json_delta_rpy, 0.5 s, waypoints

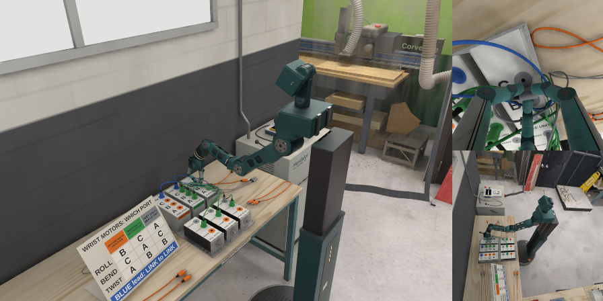R 652 -6 133, 0 0 -100, -79 -62 0, 18, tips 0 -17 151, 13 8 150, -17 10 152. Base. Camera -559 1183 1252, 56 -67 -48, -78 -63 -2

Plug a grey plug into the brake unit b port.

{"arm": {"position": {"x": -0.6, "y": -3.1, "z": 18.2}, "grip": 0.01, "thumb": {"thumb_x": 0.0, "thumb_y": 2.7, "thumb_z": -0.7}, "index": {"index_x": -4.5, "index_y": -2.5, "index_z": -2.0}, "middle": {"middle_x": 7.5, "middle_y": -4.7, "middle_z": -3.4}}, "base": {"forward": -0.1, "left": 0.0, "turn_left": 0.0}}
